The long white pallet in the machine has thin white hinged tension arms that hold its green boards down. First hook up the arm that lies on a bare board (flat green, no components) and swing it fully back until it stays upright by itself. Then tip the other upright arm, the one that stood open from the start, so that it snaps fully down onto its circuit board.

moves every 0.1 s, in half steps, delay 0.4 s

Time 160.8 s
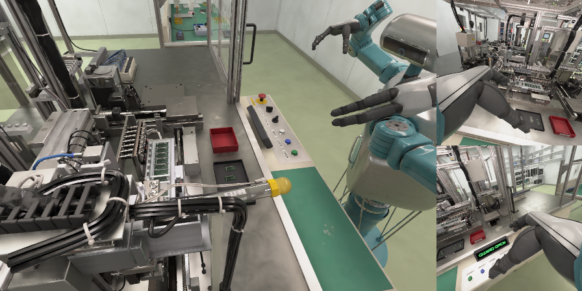C541 R612576481455564438420503560096t515488623i521606624m504606625e679593545 L568559343452565560581506559096t515512623i521394624m504394625e638592303

hold
Lt507496501i500497499m500499500
Lt537474501i501491496m500491499
Lt558443487i503475486m500478495
Lt550418467i505470479m500461483
Lt510412453i504472478m500465479
Lt486438464i503484484m500478483
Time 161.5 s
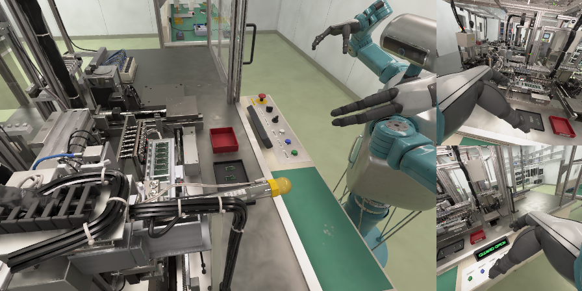C541 R612576481455564438420503560096t515488623i521606624m504606625e679593545 L568559343452565560581506559096t517511623i521394624m504394625e638592303

Lt480467480i501495495m500491491
Lt491491494i499502502m500498499
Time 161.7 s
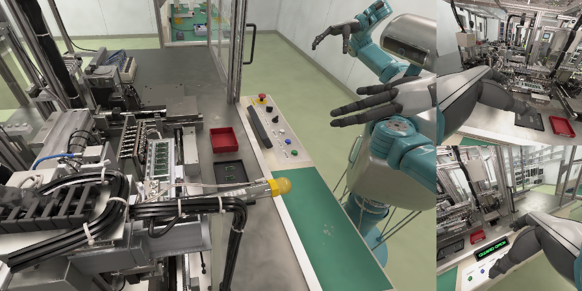C541 R612576481455564438420503560096t515488623i521606624m504606625e679593545 L568559343452565560581506559089t552489624i522385620m504384624e638592303

Lt495505505i493524518m500521515
Lt492521512i491557526m500575519
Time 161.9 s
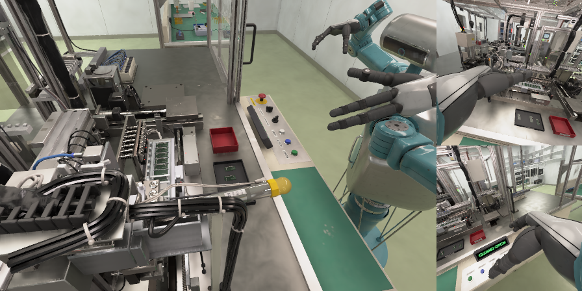C541 R612576481455564438420503560096t515488623i521606624m504606625e679593545 L568559343452565560581506559055t579431596i525365607m504356611e638592303

Lt482534511i493578518m501602484
Lt470543501i497560505m502580455
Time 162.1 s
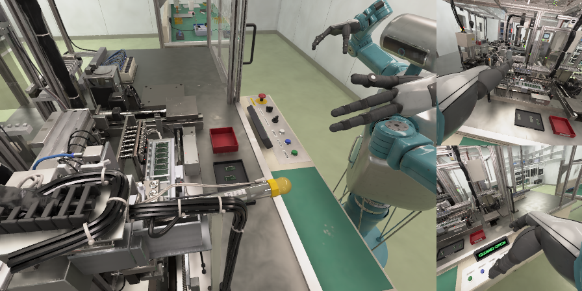C541 R612576481455564438420503560096t515488623i521606624m504606625e679593545 L568559343452565560581506559032t564402577i526360601m504348603e638592303

Lt472537495m502535454
Li500507499m501507478
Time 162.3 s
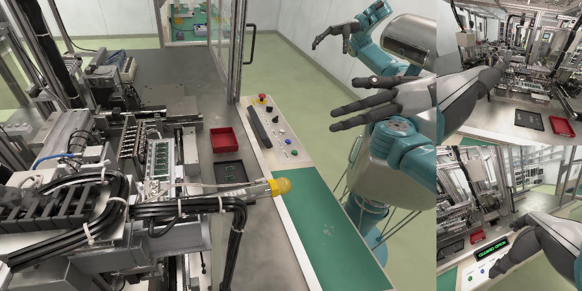C541 R612576481455564438420503560096t515488623i521606624m504606625e679593545 L568559343452565560581506559026t560401578i524367608m504352608e638592303

Lt490511495i500503499
Li500504499m500500498
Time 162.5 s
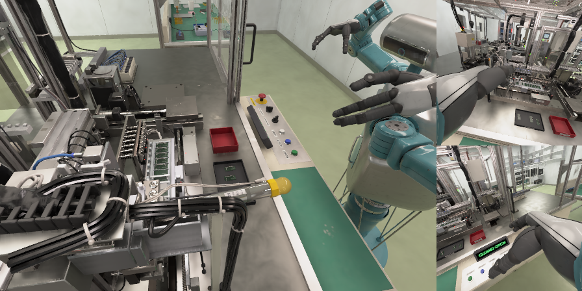C541 R612576481455564438420503560096t515488623i521606624m504606625e679593545 L568559343452565560581506559000t551418588i517417629m504422621e638592303

L491504502497500500500t497502498i501504499e487504498
L480512507493502501500t499501499e466510495
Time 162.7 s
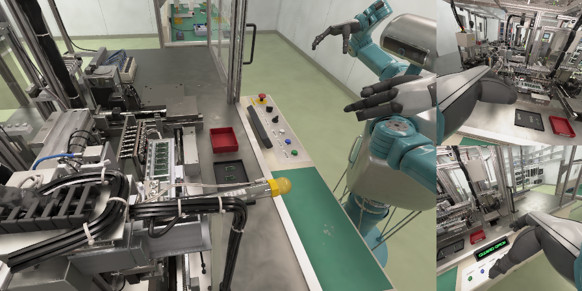C541 R612576481455564438420503560096t515488623i521606624m504606625e679593545 L568559343452565560581506559000t532444586i517446626m506456581e638592303

L456526514487502503500t499501499e451512495
L433538518480502504500
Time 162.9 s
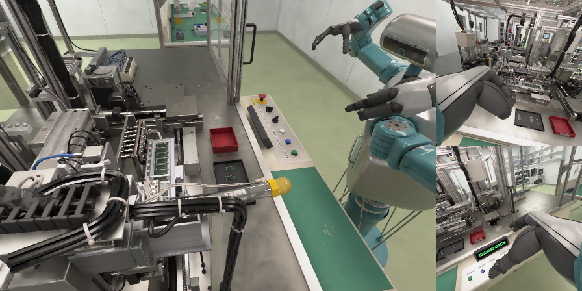C541 R612576481455564438420503560096t515488623i521606624m504606625e679593545 L568559343452565560581506559000t524454583i517448626m506457575e638592303

L419544522474504504500
L412546523469504503500
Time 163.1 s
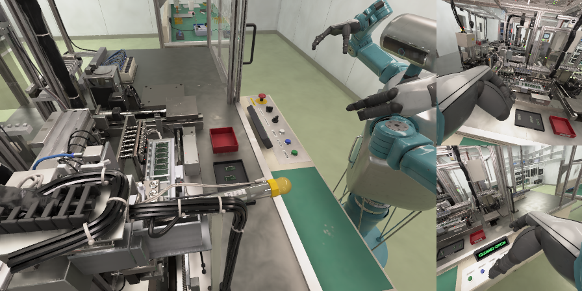C541 R612576481455564438420503560096t515488623i521606624m504606625e679593545 L567559343452565559581506558000t522455581i517451625m506456575e637592303

L409546523467504505500
L409546523466506506500
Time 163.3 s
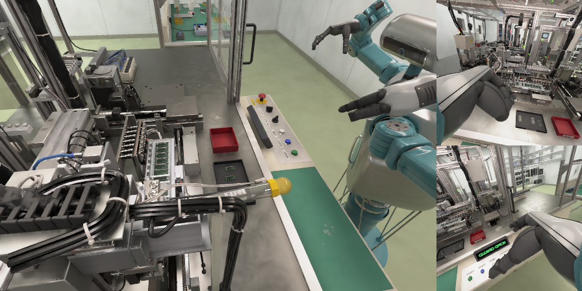C541 R612576481455564438420503560096t515488623i521606624m504606625e679593545 L563561345452567557581509557000t521456581i518451625m506456574e632594302

L409544520464506507500
L409544518464504507500
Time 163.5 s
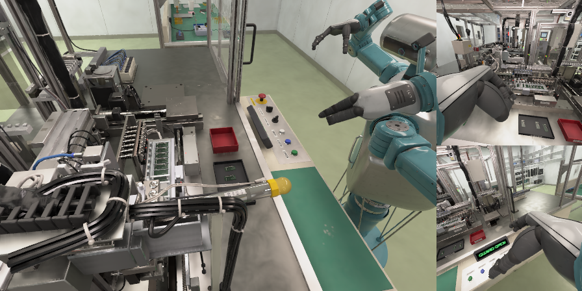C541 R612576480455564438420503560096t515488623i521606624m504606625e679593545 L555566347452571551582516555000t521456580i518452625m506456574e628594302

L409542518466504506500
L410542515466506506500
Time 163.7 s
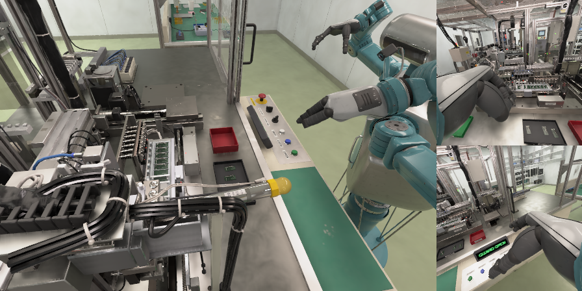C541 R612576481455564438420503560096t515488623i521606624m504606625e679593545 L545571349452577543583523551000t521456580i518452625m506456574e623593303

L408542513464506507500
L408544513464504507500
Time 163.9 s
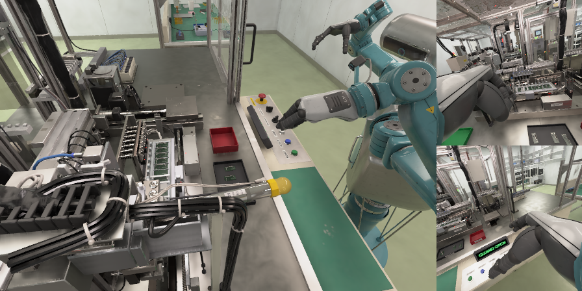C541 R612576480455564438420503560096t515488623i521606624m504606625e679593545 L535576351451581534583532545000t521456580i518452625m506456574e618592303

L407546512466504503500
L404546509469504498500
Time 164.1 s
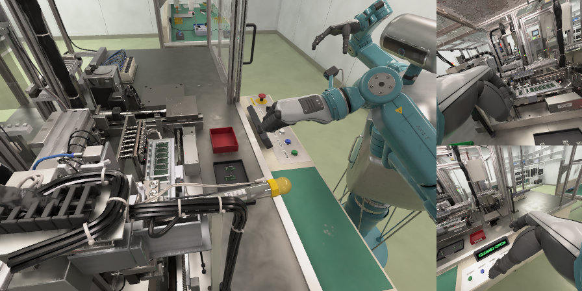C541 R612576481455564438420503560096t515488623i521606624m504606625e679593545 L526581352450583524583539540000t521456580i518452625m506456574e612591305

L405546506475504490500
L408546503482504479500
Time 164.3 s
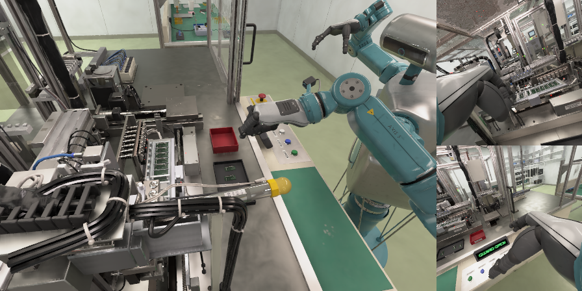C541 R612576481455564438420503560096t515488623i521606624m504606625e679593545 L516586354449585514583545532000t521456580i518452625m506456574e606590307

L414548498488502471500
L424552494497500466500
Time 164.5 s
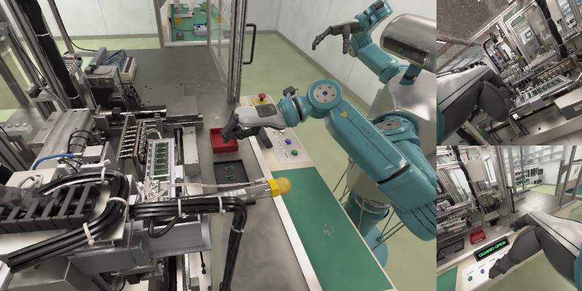C541 R612576481455564438420503560096t515488623i521606624m504606625e679593545 L506590355448585504583550524000t521456580i518452625m506456574e598591309

L438550498501500467500
L450546501501500473500
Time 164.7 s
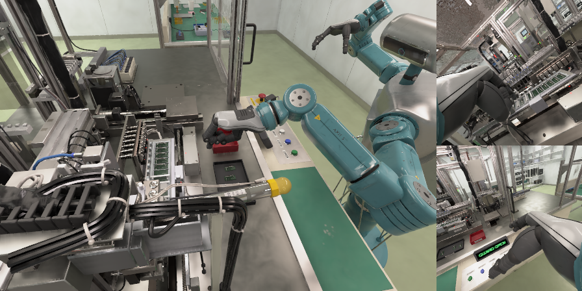C541 R612576481455564438420503560096t515488623i521606624m504606625e679593545 L496595355451587497586549518000t521456580i518452625m506456574e588596314

L463538497500500484500
L478528496499498493500
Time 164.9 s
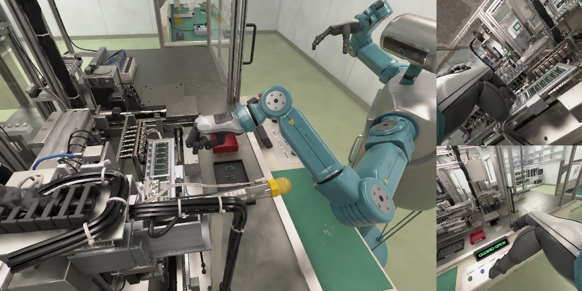C541 R612576481455564438420503560096t515488623i521606624m504606625e679593545 L487600355460592493590540515000t521456580i518452625m506456574e576607323

L490514495
L496504498
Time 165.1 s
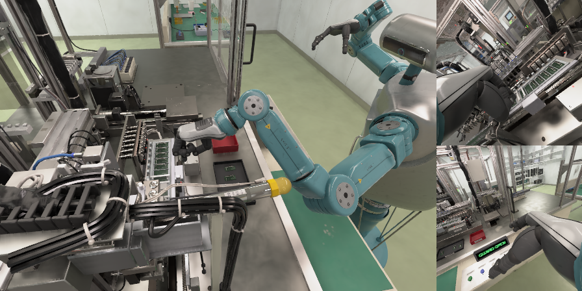C541 R612576480455564438420503560096t515488623i521606624m504606625e679593545 L481606355472596494595528515000t521456580i518452625m506456574e567612333

hold
hold
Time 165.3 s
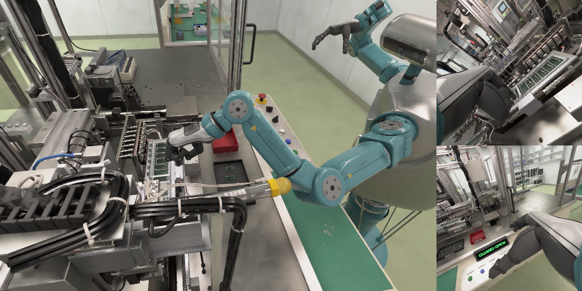C541 R612576481455564438420503560096t515488623i521606624m504606625e679593545 L477610355479598494597522514000t521456580i518452625m506456574e564612339

L500500500t500498501m500503500
Lt509487508m500503505
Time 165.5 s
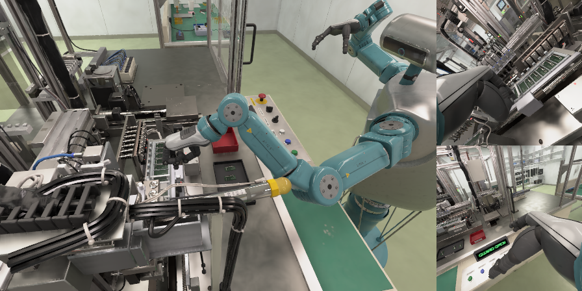C541 R612576481455564438420503560096t515488623i521606624m504606625e679593545 L476612354480598493597521515000t521456580i518452625m506456574e564612339

Lm499496511
Lt509487507m499495512
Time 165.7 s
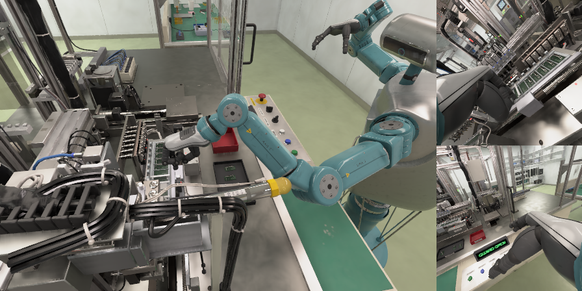C541 R612576481455564438420503560096t515488623i521606624m504606625e679593545 L475612354480598493597521515000t521456580i518452625m506456574e563612339

Lt508486502m499494512
Lt506484499m500492512
Lt505484496i500504499m500491512
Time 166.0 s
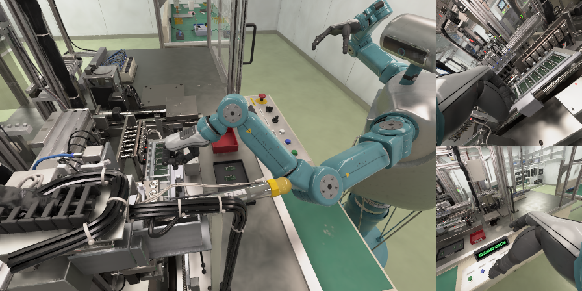C541 R612576481455564438420503560096t515488623i521606624m504606625e679593545 L475612354480598493597521515000t523453583i517451625m506459576e564612339

Lt502483492m500489511
Lt500485492m500488510
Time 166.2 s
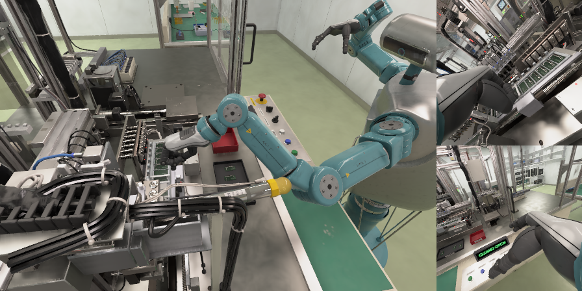C541 R612576481455564438420503560096t515488623i521606624m504606625e679593545 L475612354480598493597521515000t530446589i517447626m505455584e564612339

Lt500490495m499489509
Lt501494499m500492507
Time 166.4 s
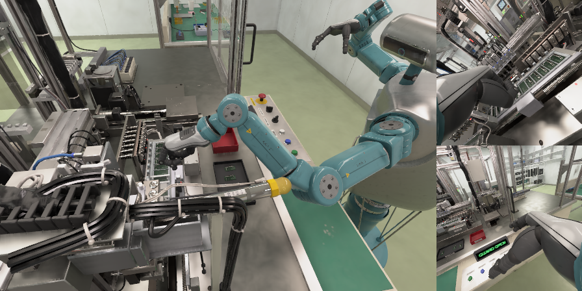C541 R612576481455564438420503560096t515488623i521606624m504606625e679593545 L475612354480598493597521515000t535438590i517450625m505452592e564612339

Lm500495506
Lt503499501m500496506
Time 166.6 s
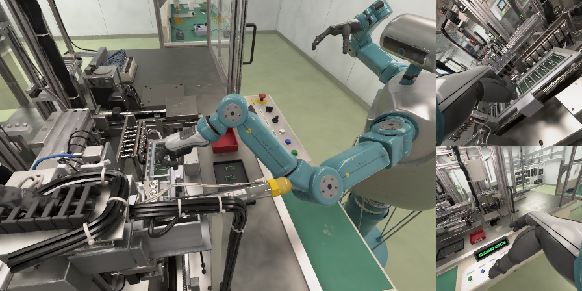C541 R612576481455564438420503560096t515488623i521606624m504606625e679593545 L475612354480598493597521515000t537428587i517452625m505445599e564612339

L499502498502500499500t510498498m500497505
L492508497508502501500t508499498m500496505
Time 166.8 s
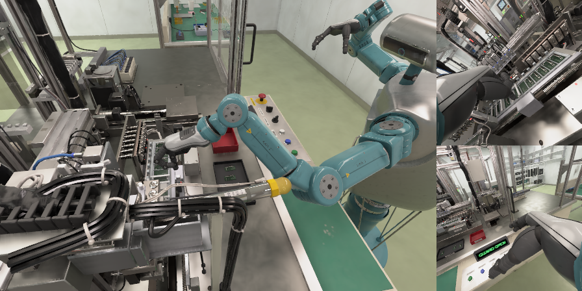C541 R612576480455564438420503560096t515488623i521606624m504606625e679593545 L475612354480598493597521515000t537420583i517452625m505438606e564612339

L483516496516504500500t506499498m500496505
L485522495516504500500m500496505
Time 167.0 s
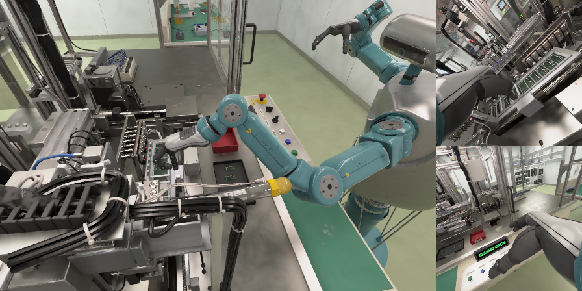C541 R612576481455564438420503560096t515488623i521606624m504606625e679593545 L475612354480598493597521515000t538417583i517452625m505434610e564612339

L489522496511502501500m500496505
L495520497506500500500m500495504
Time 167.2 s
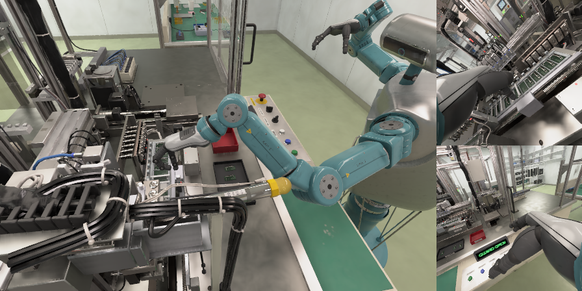C541 R612576481455564438420503560096t515488623i521606624m504606625e679593545 L475612354480598493597521515000t541416583i517452625m505431614e563612339

L499520498t501500499m499495504
L500520500m499495504
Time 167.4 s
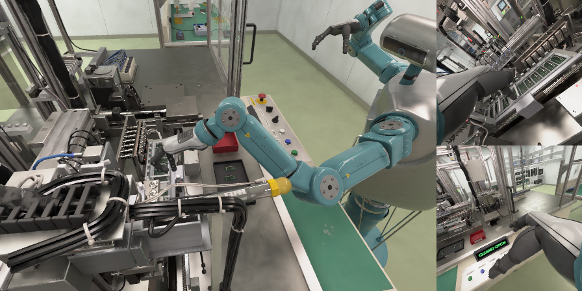C541 R612576481455564438420503560096t515488623i521606624m504606625e679593545 L474614354480598499597520515000t546415581i517452625m505429617e564613339

L500516500t500499499
L497512500m500498502
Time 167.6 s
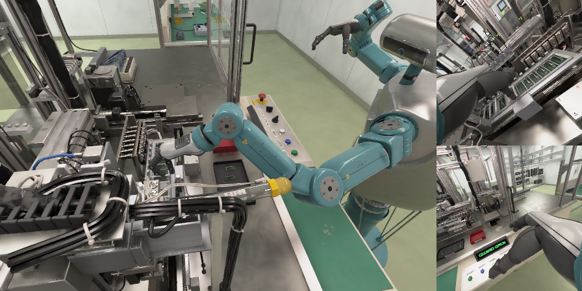C541 R612576481455564438420503560096t515488623i521606624m504606625e679593545 L472616354480598503597519515000t547415581i517452625m505426620e564614339

L495510497t499500499m500498501
L493508498m500498501
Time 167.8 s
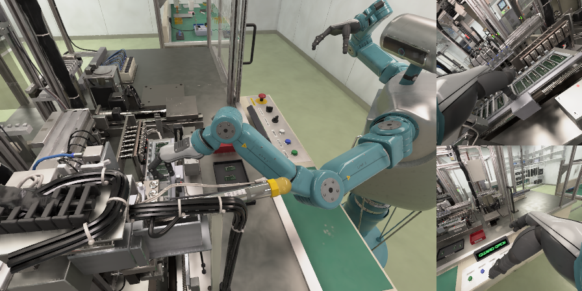C541 R612576481455564438420503560096t515488623i521606624m504606625e679593545 L472619354480598504597519515000t547416581i517452625m504423623e565614338

L492506497500500497500
L492504497506500489500t501500501
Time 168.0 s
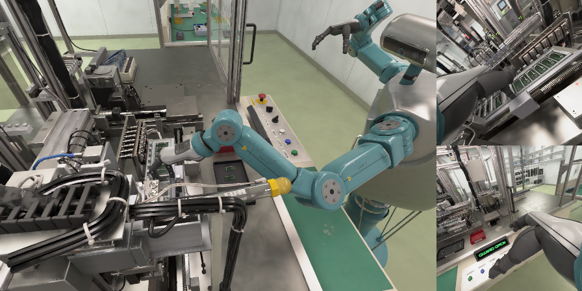C541 R612576481455564437420503560096t515488623i521606624m504606625e679593545 L472620354480598505597519515000t548415580i517452625m504420625e565615337

L489500496513500481500m500499500
L489500496513500475500m500498500
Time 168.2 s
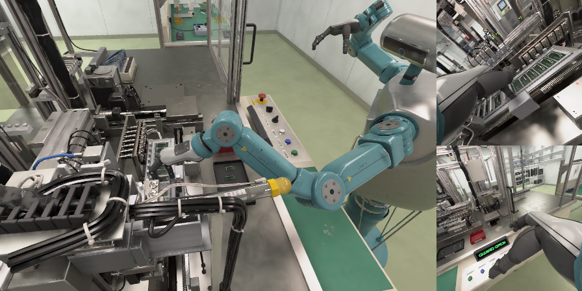C541 R612576481455564437420503560096t515488623i521606624m504606625e679593545 L472620354480598505597520515000t547415580i517453624m504420626e565615337

L492498497513500475500m500497500
L492498497513500475500m500495501
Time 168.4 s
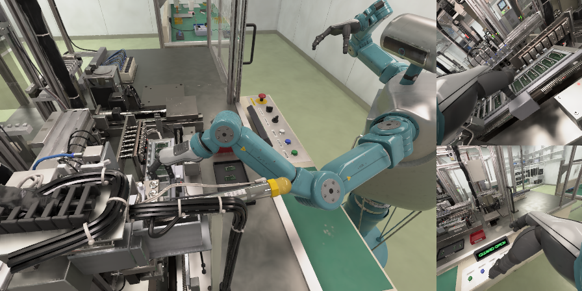C541 R612576481455564437420503560096t515488623i521606624m504606625e679593545 L471620353480598505597519515000t547415579i518454624m504420626e564615338

L493498498511500480500m499495502
L497496500505500493500m499494502
